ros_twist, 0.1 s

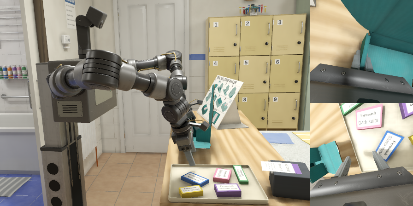R 575 -272 72, 25 31 -92, 2 -95 -32, 65. L 582 155 29, 52 -14 -84, 7 -98 21, 9. Base. Camera 644 -1244 472, -20 96 -20, 98 20 -3

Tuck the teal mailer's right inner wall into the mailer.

right_twist: {linear: {x: 0.000, y: 0.055, z: -0.023}, angular: {x: 0.33, y: 0.01, z: 0.00}}
right_gripper: {position: 0.065}
left_twist: {linear: {x: -0.005, y: 0.001, z: 0.000}, angular: {x: 0.00, y: 0.00, z: 0.00}}
left_gripper: {position: 0.000}
cmd_vel: {linear: {x: 0.000, y: 0.000}, angular: {z: 0.00}}
